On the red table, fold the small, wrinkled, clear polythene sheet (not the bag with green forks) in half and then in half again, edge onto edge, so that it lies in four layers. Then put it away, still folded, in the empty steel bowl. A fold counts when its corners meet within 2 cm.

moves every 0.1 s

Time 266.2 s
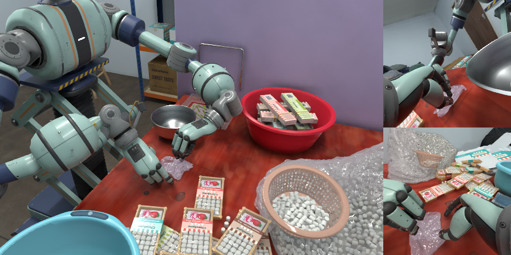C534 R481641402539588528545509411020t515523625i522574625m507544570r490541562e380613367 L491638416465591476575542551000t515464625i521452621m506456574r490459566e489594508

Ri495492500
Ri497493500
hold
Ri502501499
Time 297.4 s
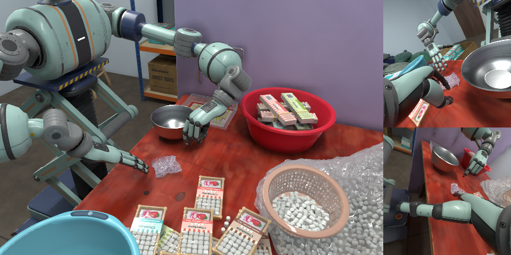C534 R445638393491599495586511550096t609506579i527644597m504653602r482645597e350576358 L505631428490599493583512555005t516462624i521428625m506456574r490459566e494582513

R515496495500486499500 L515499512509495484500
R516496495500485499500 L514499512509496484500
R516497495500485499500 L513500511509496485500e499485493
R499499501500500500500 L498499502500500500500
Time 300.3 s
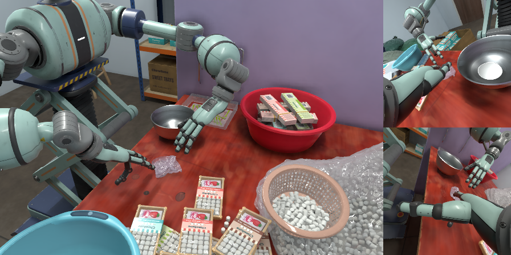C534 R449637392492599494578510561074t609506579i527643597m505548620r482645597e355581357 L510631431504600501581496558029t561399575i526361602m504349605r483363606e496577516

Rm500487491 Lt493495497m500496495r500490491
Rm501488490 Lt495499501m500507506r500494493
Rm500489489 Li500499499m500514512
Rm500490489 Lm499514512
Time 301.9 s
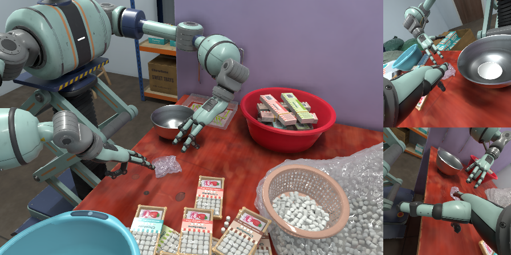C534 R449637392492599494578510561064t609506579i527643597m505528581r482645597e355581357 L510631431505600501581495558000t555397575i527356597m504423628r482356597e496577516

Rm500502496 L508499493503506495500m500516496
Rm500502496 L509498491503507494500m500516495
Rm500502496 L507498493503506494500m500515494
Rm500502496 L503498498502504496500m501514493
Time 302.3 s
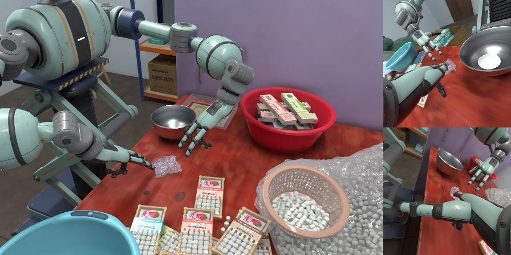C534 R449637392492599494578510561066t609506579i527643597m505531575r482645597e355581357 L515631427513599505586487550000t555397576i527356597m504444622r482356597e491574505

Rm500502496 Lm501514492
Rm500503496 Lm500513491
Rm500503496 Lm500512490
R500500500500499500500m500503496 Lm500511490
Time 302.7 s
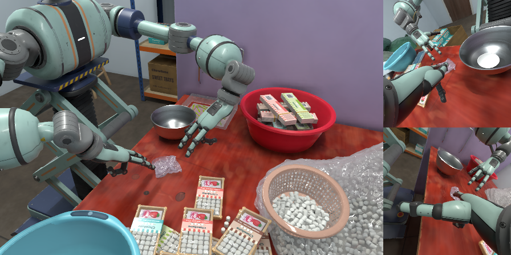C534 R449637392492599494578510561068t609506579i527643597m505535570r482645597e355581357 L515631427513599505586486549000t555397576i527356597m505461610r482356597e490574503

R506500498500494499500m500503497 Lm500510489
R513500496499488499500m500503497 Lm500509488
R517500496499485499500m500503497 Lm500508489
R518500496499485499500m500503497 Lm500505491
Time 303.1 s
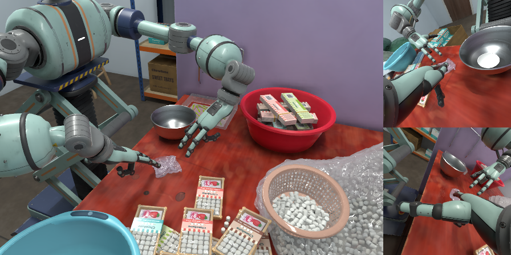C534 R455638390494600492567510574070t609506579i527643597m505539565r482645597e362585357 L515631426513599505586486549000t555397576i527356597m505473595r482356597e490574503

R518500497499486499500 Lm500502493
R518500497499486499500 Lm500500494
R519500498499485499500 Lm500499495
R519500498499485499500 Lm500499495
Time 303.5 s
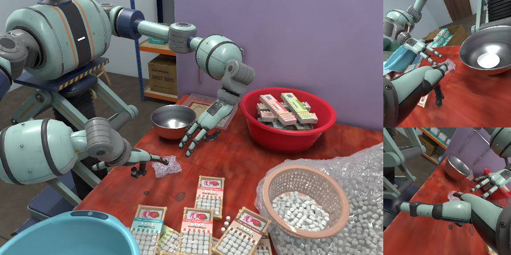C534 R464638389498599490549510587070t609506579i527643597m505540564r482645597e373591357 L515631427513599505586486549000t555397575i527356597m505473587r482356597e490574503

R518501499499486499500 Lm500499495
R516502499499488499500 Lm500499495
R510505500 Lm500499495
R503507501500498500500 Lm500498495
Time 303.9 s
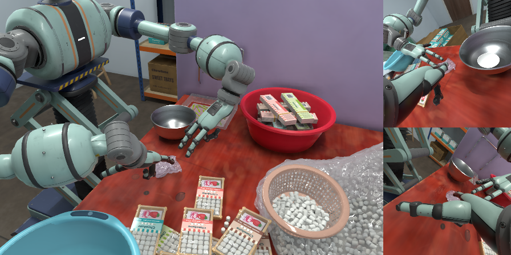C534 R470640389500599489536510593070t609506579i527643597m505540564r482645597e383594359 L515631427513599505586486549000t555397575i527356597m505472580r482356597e490574503

R500509501 Lm500498496
R500510501 Lm500498496
R499510501 Lm500498496
R499509501 Lm500498496
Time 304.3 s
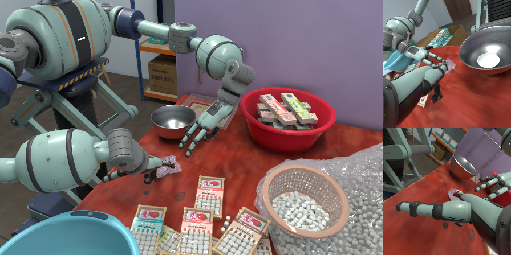C534 R470644389500599489536510593070t609506579i527643597m505540564r482645597e383596360 L515631427513599505586486549000t555397575i527356597m505469574r482356597e490574503

R499505501 Lm500497496
Lm500497496
Lm500497496
Lm500497497
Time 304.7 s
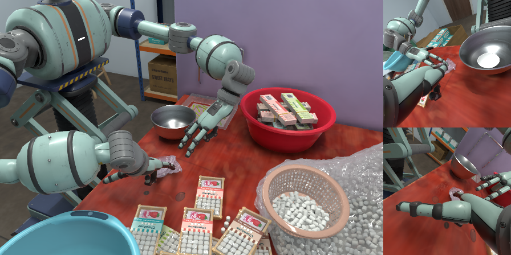C534 R471645389500599489536510593070t609506579i527643597m505540564r482645597e383597360 L515631427513599505586486549000t555397575i527356597m505465569r482356597e490574503

R499500500 Lm500497497
R499501500 Lm500497497
R499502500 Lm500497497
R499502500 Lm500497498
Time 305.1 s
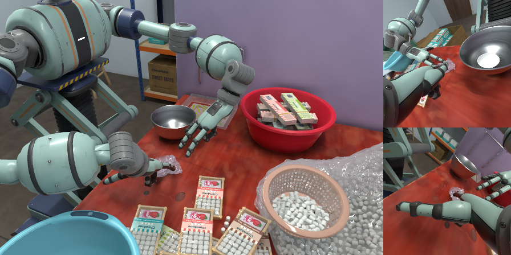C534 R471646389500599489536510593070t609506579i527644597m505540564r482645597e383597360 L515631427513599505586486549000t555397575i527356597m505461565r482356597e490574503

R499502501
R499502501
R498502500499500500500
hold
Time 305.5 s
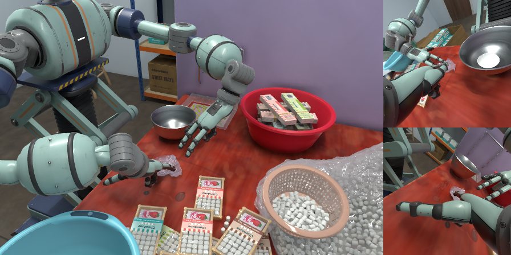C534 R471647389500599489536510593071t609506579i527645595m505540564r482645597e383597360 L515631427513599505586486549000t555397575i527356597m505459564r482356597e490574503

hold
hold
R496501502499504500500
R491501504499511500500
R488501505499515500500
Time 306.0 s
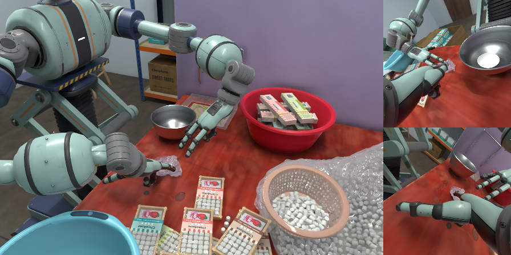C534 R469647390500599490543509590071t609506579i527645595m505540564r482645597e380597360 L515631427513599505586486549000t555397575i527356597m505459564r482356597e490574503

R487501506499517500500
R488501507499517500500
R488502508499517501500
R489501509499518501500
